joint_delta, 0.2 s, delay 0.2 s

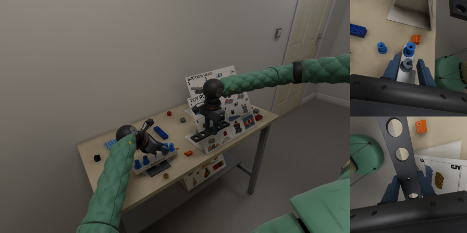R joints 66 36 -81 116 -110 93 -8, 645 -51 147, 0 0 -100, 100 -8 0, 39. L joints 38 44 -48 98 -84 69 -61, 747 158 97, -6 -73 -68, -100 8 0, 38. Torso joints 794. Base. Camera 183 506 660, 68 -52 -52, -63 -77 -6

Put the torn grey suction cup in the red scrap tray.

R500500500500500500500461 L495497498493497495492500 B500500500
